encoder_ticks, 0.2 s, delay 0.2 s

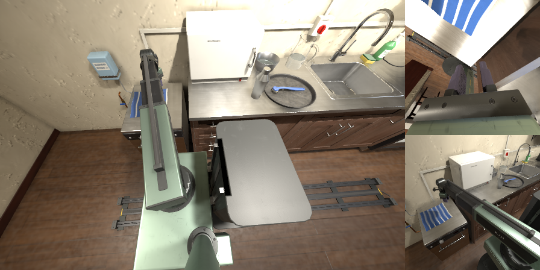R joints 78 132 132 0 -90 -38, 193 -649 991, 0 0 -100, -64 -77 0, 30. Torso joints 704. Base. Camera -49 102 1570, -3 -52 -85, -100 7 0
2930,132,132,2047,1025,1618,30,704,0,0,2048

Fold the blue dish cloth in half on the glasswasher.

2930,132,132,2047,1026,1617,30,677,0,0,2048
